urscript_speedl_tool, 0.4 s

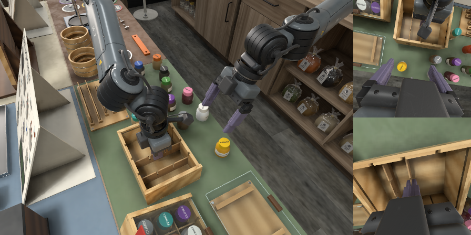R -49 569 334, 0 100 0, -47 0 88, 2. L 118 456 390, -38 91 -19, -45 0 89, 94. Base. Camera 1415, 1 77 64, 100 -1 0

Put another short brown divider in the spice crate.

speedl(in_tool([-0.003, 0.000, 0.014, 0.00, 0.00, 0.00]), a=5) # right
rq_move(255) # right
speedl(in_tool([0.000, 0.000, 0.000, 0.00, 0.00, 0.00]), a=5) # left
rq_move(0) # left
set_base([0.000, 0.000, 0.000])
